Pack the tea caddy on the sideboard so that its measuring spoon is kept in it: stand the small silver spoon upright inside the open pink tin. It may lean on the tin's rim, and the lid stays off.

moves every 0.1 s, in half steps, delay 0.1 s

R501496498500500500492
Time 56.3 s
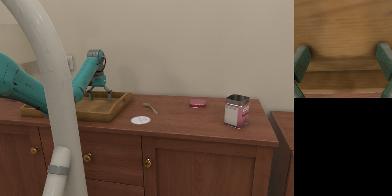C519 R432609567500600500404500527096

R510488501505496497500
R528474504512492493484
R548454500517486491500
R565434493521480487484
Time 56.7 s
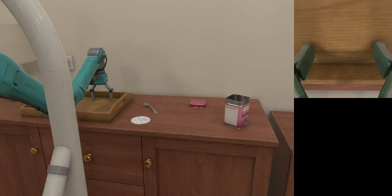C519 R438604568504600508402502521080

R573428480521478487500
R576432469518478489491
R579446459516478490500
R584462450514478490491
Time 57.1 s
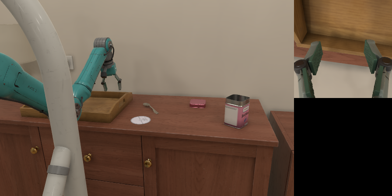C519 R455590562510597523401509504064

R586476443511480493500
R586484438508480494491
R582492435506480494500
R579500432504482495491
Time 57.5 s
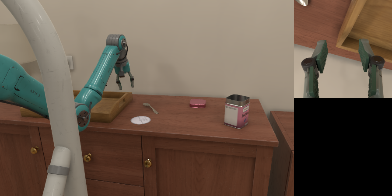C519 R476586546510594532402515487046

R575506431504482495500
R572514428501482496500
R569520425501482496500
R568524422501482496500
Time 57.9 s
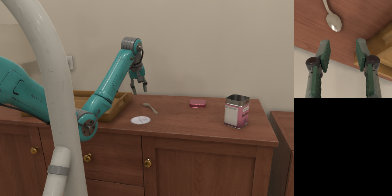C519 R491590532509593535405518476040

R564526426499482496500
R558522432499484496500
R546520445501486498500
R533514462501490498500
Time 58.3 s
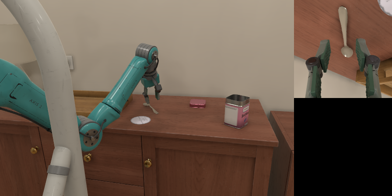C519 R504595518506593536409520464040

R517506478
R505500491
hold
hold
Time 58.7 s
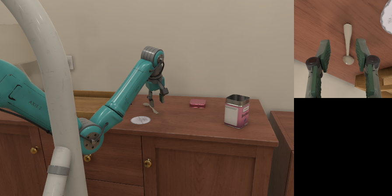C519 R506597515506593536410521462040

R499496498
hold
hold
R497494497
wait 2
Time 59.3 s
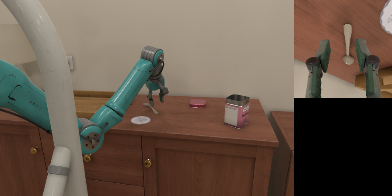C519 R506596515506593536410521462040

hold
R494504513504498507500
R490512526508496515500
R491520531513496521500
R488522532514496523500
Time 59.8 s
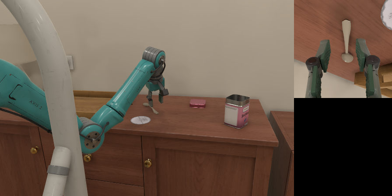C519 R505598519498592540409515461040

R488522526514496523500
R490522518514496521500
R493518510511496518500
R494514506508498515500
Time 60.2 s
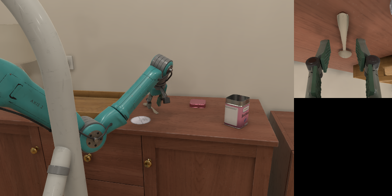C519 R503604524482586548409504459040

R497514503506500508500
R498514501
hold
hold
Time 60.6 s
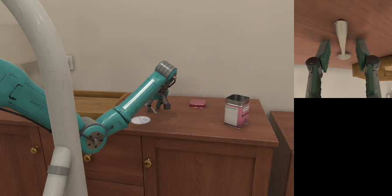C519 R502607526477583551409500459040

R499498498500500500460
hold
hold
hold
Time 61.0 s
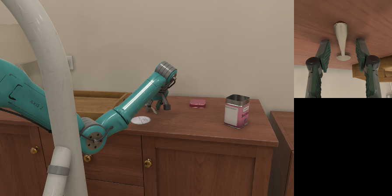C519 R502607525477583551409500459040

hold
hold
hold
hold
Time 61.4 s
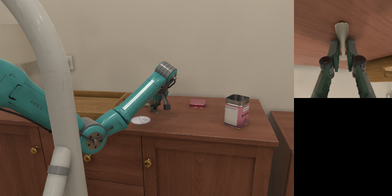C519 R502607525477583551409500459010

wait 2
R505482497499498498500
R512464495497498497500
R528450490495498494500
R542446486492498491500
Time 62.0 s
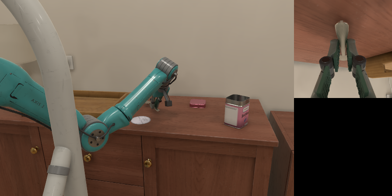C519 R506601524478584549409501458010

R544450486493498489500
R539462489494500492500
R523478492
hold
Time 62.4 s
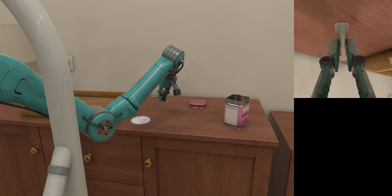C519 R514593522483588545410504457010

R499496498
hold
R501496496501498498500
R519490491495498494500
R543482484488498490500
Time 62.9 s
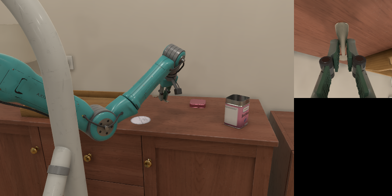C519 R515593522483588545410505456010

R563472477484498485500
R576466471481496482500
R581462466479496481500
R582460464477496478500
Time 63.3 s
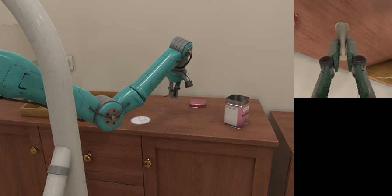C519 R530588516492594532412509453010

R579456459477496478500
R577454454475496480500
R571452451475496480500
R568448449475496480500
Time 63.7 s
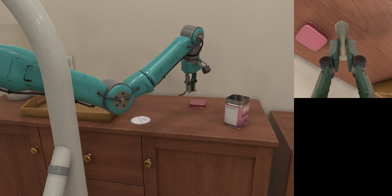C519 R549577506507599513416513448010

R564444446474496482500
R562440446472494483500
R561440445472494483500
R556440446472496481500
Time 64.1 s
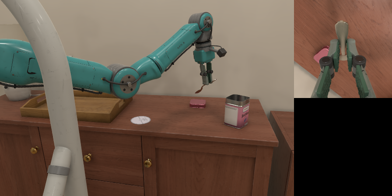C519 R564565494519598493420512442010

R554442445474496482500
R553444449476496484500
R542452458479496487500
R528464469485496489500
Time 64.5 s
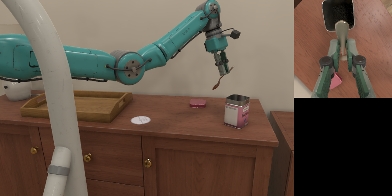C519 R575555484529593478422510438010

R513480483
hold
hold
hold
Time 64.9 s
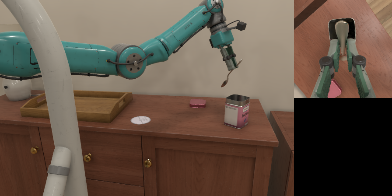C519 R578552482533591474423509436010

hold
hold
hold
R496498499
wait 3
R515492486491500495500
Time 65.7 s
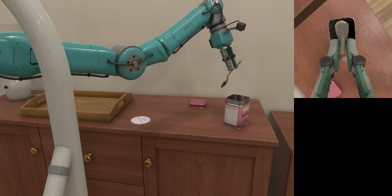C519 R577552482533591474424509436010

R531494474482500490500
R536512471475498486500
R535532475472496483500
R520552489472498483500
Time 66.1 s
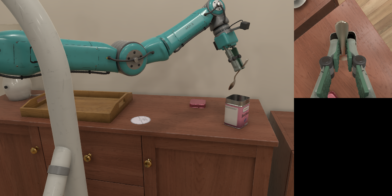C519 R584555477539583461425505435010

R503564505474498484500
R492568514476498484500
R487566517479498487500
R491560510
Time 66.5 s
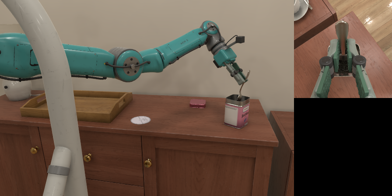C519 R585571479549568446426500433010

R495552503497500497500
R497544497
R496536499
R498524499
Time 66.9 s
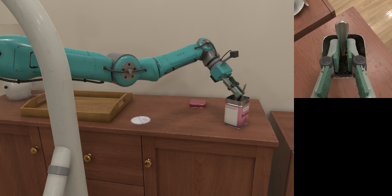C519 R585581479550567445426500433010

R498514499
R496504499
R497500497
hold
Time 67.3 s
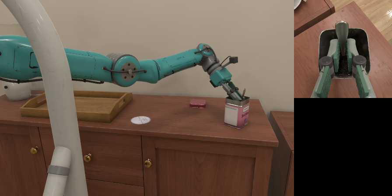C519 R585584479550567445426500433010

hold
hold
hold
hold
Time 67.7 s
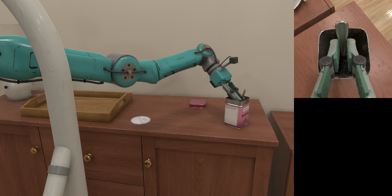C519 R585584479550567445426500433010

hold
hold
hold
R497496497
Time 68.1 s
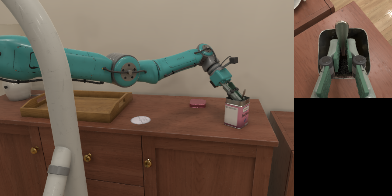C519 R585584479550567445426500433010

hold
hold
hold
hold
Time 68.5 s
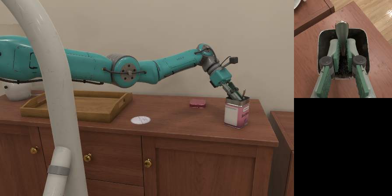C519 R585584479550567445426500433010

hold
hold
R499496498500500500514
R499496498500500500510
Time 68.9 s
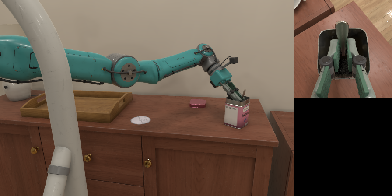C519 R585584479550567445426500433010

hold
hold
hold
hold
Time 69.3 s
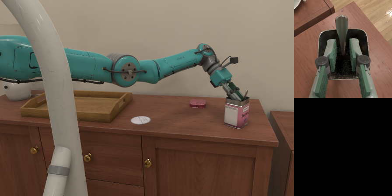C519 R585584479550567445426500433024

R496494501
R487480509
R477462520
R468444528
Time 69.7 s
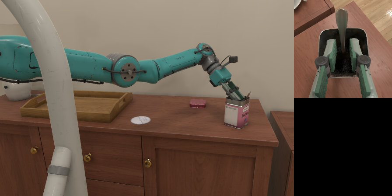C519 R583580482550567445426500433020

R463432533500500500540
R462430535500500500540
R468434530500500500540
R476446524500500500540
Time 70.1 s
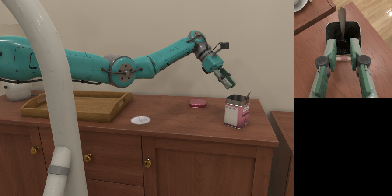C519 R576568488550567445426500433021

R483462514500500500540
R490480505500500500535
hold
hold
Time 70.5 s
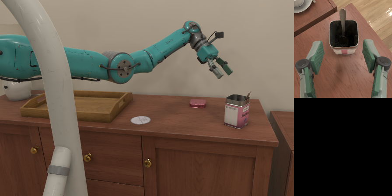C519 R573561491550567445426500432070

hold
hold
hold
hold
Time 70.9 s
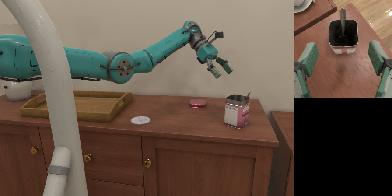C519 R573562491550567445426500432077

R498496499
hold
hold
hold
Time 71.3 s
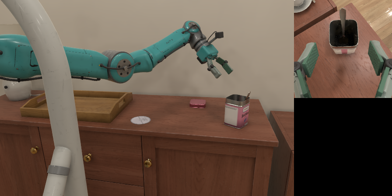C519 R574561492550567445426500432077

hold
hold
hold
hold
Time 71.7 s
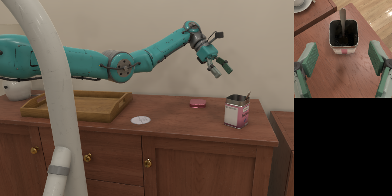C519 R574561492550567445426500432077

hold
hold
hold
hold
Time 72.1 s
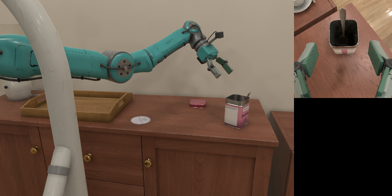C519 R574561492550567445426500432077

hold
hold
hold
hold
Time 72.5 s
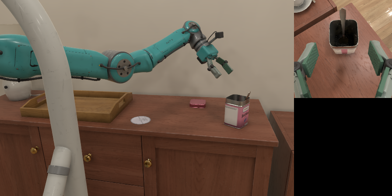C519 R574561492550567445426500432077

done
